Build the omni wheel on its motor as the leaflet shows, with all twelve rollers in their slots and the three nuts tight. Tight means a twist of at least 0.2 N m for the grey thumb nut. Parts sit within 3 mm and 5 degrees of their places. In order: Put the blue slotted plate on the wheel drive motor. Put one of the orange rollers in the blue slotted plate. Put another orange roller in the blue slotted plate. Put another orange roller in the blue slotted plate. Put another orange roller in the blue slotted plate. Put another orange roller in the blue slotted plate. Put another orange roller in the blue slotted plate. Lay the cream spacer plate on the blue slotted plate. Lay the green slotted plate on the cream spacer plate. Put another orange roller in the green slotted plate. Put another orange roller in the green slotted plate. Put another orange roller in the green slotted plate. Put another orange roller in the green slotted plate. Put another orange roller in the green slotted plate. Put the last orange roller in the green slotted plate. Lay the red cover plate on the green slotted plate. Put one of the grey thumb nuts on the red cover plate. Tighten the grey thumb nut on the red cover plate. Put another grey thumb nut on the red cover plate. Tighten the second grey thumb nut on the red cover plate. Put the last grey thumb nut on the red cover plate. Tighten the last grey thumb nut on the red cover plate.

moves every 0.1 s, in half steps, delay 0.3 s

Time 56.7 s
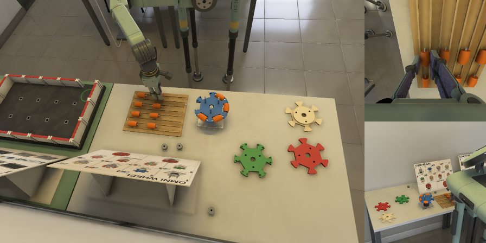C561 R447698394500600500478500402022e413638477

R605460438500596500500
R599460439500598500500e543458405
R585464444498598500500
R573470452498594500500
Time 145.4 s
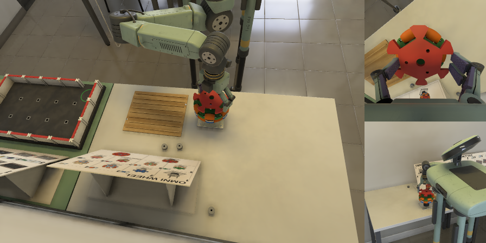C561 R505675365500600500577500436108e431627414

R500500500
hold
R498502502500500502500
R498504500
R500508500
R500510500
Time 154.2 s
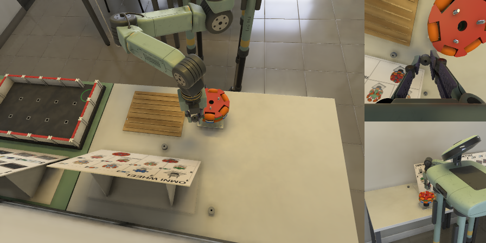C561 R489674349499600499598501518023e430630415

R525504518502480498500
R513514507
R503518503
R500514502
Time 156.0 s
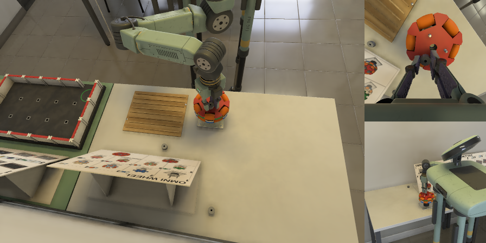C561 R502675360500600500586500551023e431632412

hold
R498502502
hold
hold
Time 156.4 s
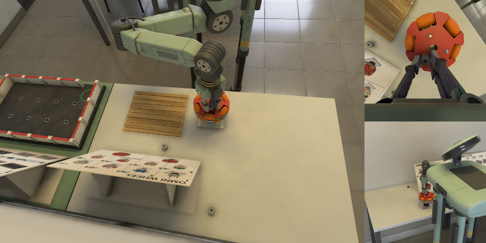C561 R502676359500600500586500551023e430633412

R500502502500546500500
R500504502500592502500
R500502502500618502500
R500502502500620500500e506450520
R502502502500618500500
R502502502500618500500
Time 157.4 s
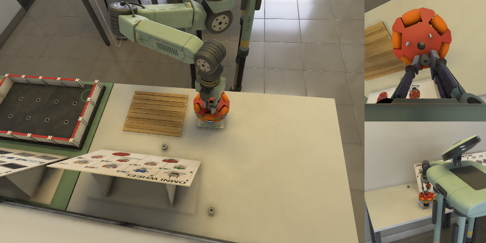C561 R502676360500600500583500444023e432620417

R502502500500620500500e498504498
R502502500500620500500e502492502
R500502500500620500500e500504498
R500502500500616500500e498502502
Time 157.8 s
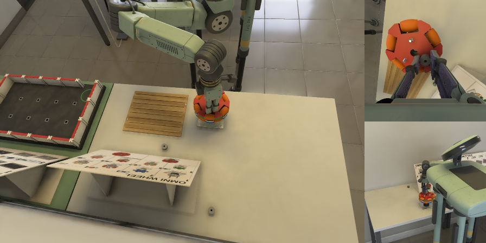C561 R502676360500600500513500401023e433618418

R500502500500616500500e496508499
R500502500500616500500e500498502
R498502502500618500500e497502503
R498502502500618500500e499498504
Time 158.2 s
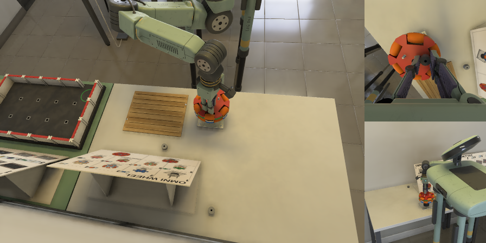C561 R502676360500600500434500425023e433618417

R498502502500618500500e500502502
R498502502500618500500e501494504
R498502502500618500500e500500502
R498504502500618500500e498508498
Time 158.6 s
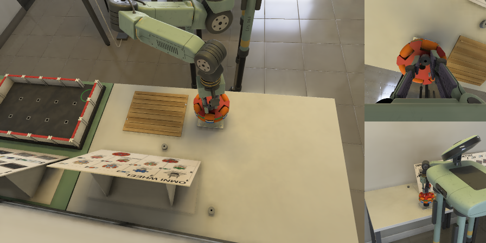C561 R502676360500600500400500498023e433617418

R498504500500618500500e498504500
R498502500500620500500e498502500
R498504502500618500500e500498502
R498504502500610500500
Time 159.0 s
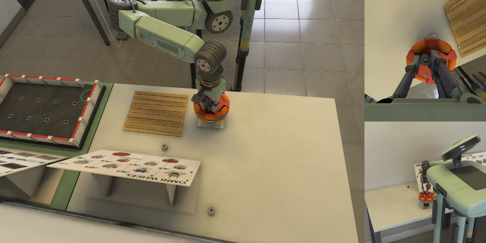C561 R502676360500600500432500573023e433617418

R498504502500570500500
R498504502500530500500
hold
hold
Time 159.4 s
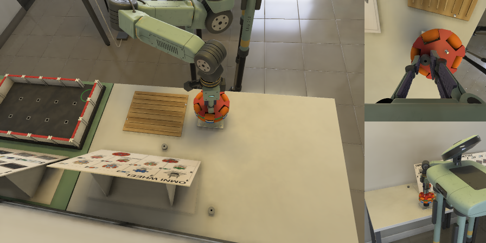C561 R502676360500600500507500600023e433616418

R500500500500500500500
hold
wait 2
R500500500500500500515
R500500500500500500509
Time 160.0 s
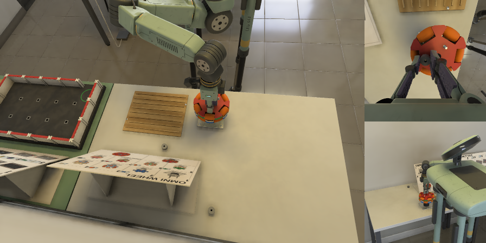C561 R502676360500600500521500598023e434614419

hold
hold
R500500500500496500500
R500496502500460500500
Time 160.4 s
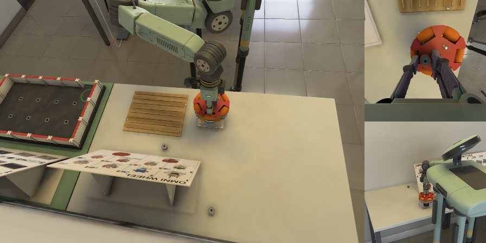C561 R502676360500600500521500598032e434614419

R500494502500416500500
R500494500500388500500
R500498498500382500500e490554478
R500500500500380500500
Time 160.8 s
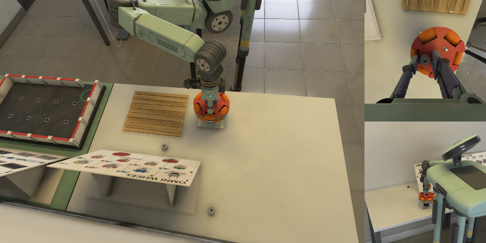C561 R502676360500600500502500600032e433615419

R500500500500380500500
R500500500500378500500e498520491
R500502500500380502500
R500502500500382502500e500500498
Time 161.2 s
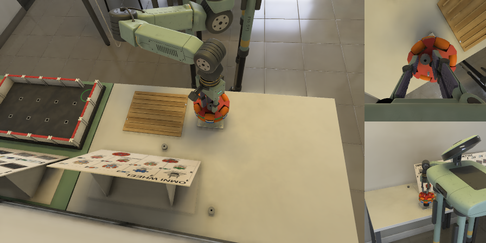C561 R502675360501600500427500569032e431625415

R502500500500380500500e500502498
R502498500500382500500e502494500
R502498502500382500500e500500500
R500500502500382500500e499494506
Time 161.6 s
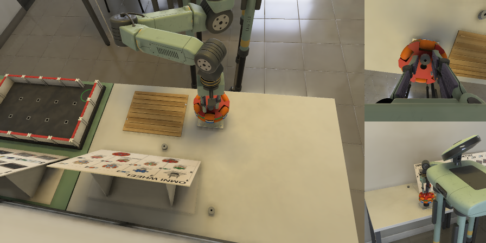C561 R502675360500600500400500490032e431629413

R498500500500380500500e500500502
R498500500500380500500e498508500
R500500500500380500500e500504498
R500502500502382500500e500500498
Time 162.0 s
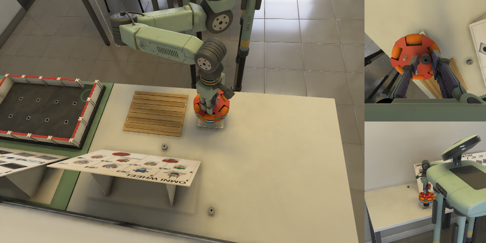C561 R502675360500600500441500419032e431628414

R500500500502382500500e502494498
R500500500500380500500e500500500
R500500500500380500500e499494504
R500500500500380500500
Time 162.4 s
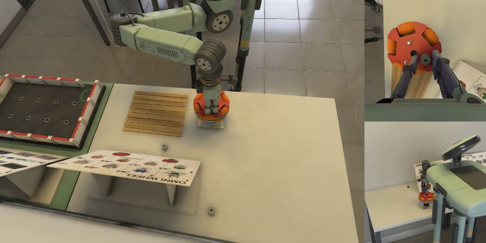C561 R502675360500600500521500402032e431629413

R500500498500382500500e500498500
R500500498500378500500e500502498
R498500500500382500500e501488504
R500500500500382500500e500506498
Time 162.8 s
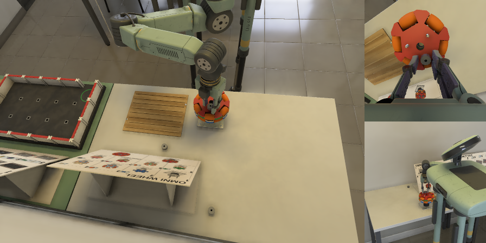C561 R502675360500600500588500452032e431629413

R498500500500382500468
R500500500500416500500
R500500498500462500500
R500500500
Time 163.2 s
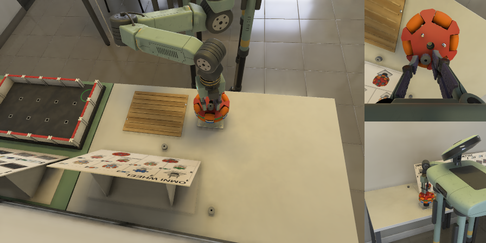C561 R502675360500600500594500533032e431628413

hold
hold
R500500500500504500500
R500500500500540500500
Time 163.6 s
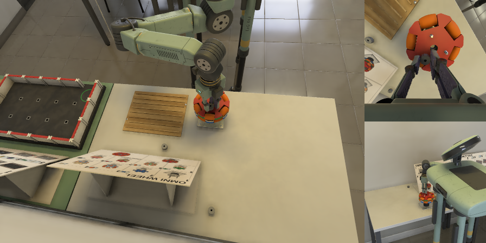C561 R502675360500600500582500557023e430633412

R500500500500584500500
R500500500500614500500e504448519
R500500500500620500500
R500500500500620500500
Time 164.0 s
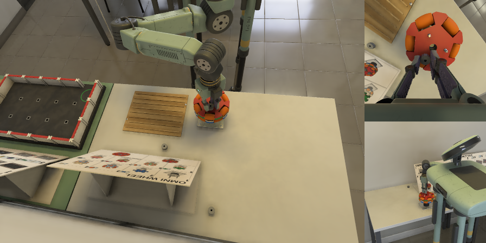C561 R502675360500600500591500541023e430632412

R500500500500622500500
R500500500500622500500e510464512
R500500500500622500500e507478508
R500500500500620500500e500500500
